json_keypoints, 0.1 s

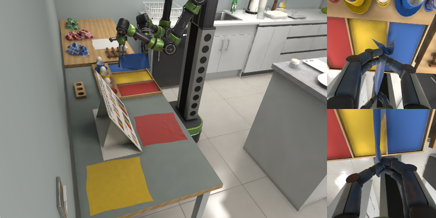R 365 68 974, 0 0 -100, 0 -100 0, 0, tips 0 -5 141, 12 7 144, -12 7 144. L 540 67 977, 0 0 -100, -1 -100 0, 0, tips 0 3 141, 12 -6 144, -12 -9 144. Base. Camera 865 1634 1685, -33 -73 -60, -93 35 8
{"right": {"points": [365.2, 67.6, 1093.8, 364.9, 77.6, 973.8, 364.8, 57.6, 973.8], "thumb": [0.0, -5.0, 141.4], "index": [11.5, 6.9, 144.4], "middle": [-11.5, 7.4, 144.4]}, "left": {"points": [539.7, 67.1, 1096.7, 539.5, 57.4, 976.7, 539.7, 77.4, 976.7], "thumb": [0.0, 2.8, 141.1], "index": [11.5, -6.4, 143.9], "middle": [-11.5, -8.7, 144.0]}, "base": [0.0, 0.0, 0.000]}

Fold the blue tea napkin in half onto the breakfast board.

{"right": {"points": [365.1, 67.4, 1093.8, 364.8, 77.5, 973.8, 364.8, 57.5, 973.8], "thumb": [0.0, 10.0, 133.2], "index": [11.5, -7.3, 137.5], "middle": [-11.5, -6.1, 138.2]}, "left": {"points": [539.8, 66.9, 1096.7, 539.6, 57.2, 976.7, 539.8, 77.2, 976.7], "thumb": [0.0, -12.0, 132.3], "index": [11.5, 5.5, 138.3], "middle": [-11.5, 4.2, 138.3]}}
